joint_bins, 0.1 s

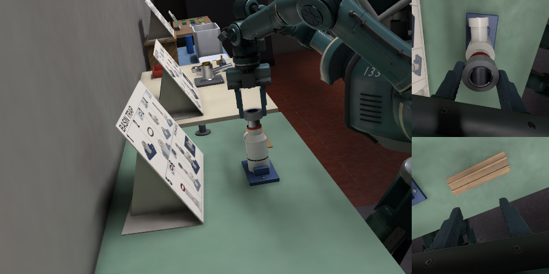R joints 34 96 -2 118 -69 116 45, 288 -417 206, 0 0 -100, -25 -97 0, 56. L joints 141 -19 -118 74 -28 73 147, 354 -156 176, 0 0 -100, -98 21 0, 48. Torso joints 305. Base. Camera 580 1056 569, -7 -94 -34, -98 13 -15

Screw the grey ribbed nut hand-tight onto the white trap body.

128 128 128 128 128 128 128 129 127 127 127 130 127 125 129 92 128 128 128 128
